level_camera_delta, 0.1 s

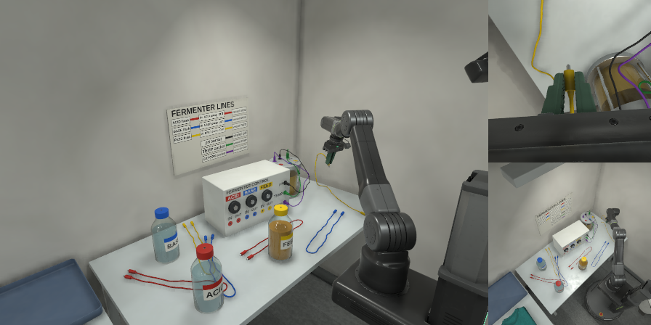R 452 552 1529, -15 97 19, -86 -4 -51, 12. Base. Camera 1537, -1 33 94, 100 3 0

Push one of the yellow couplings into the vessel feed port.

R479481532515499509488 B500500500
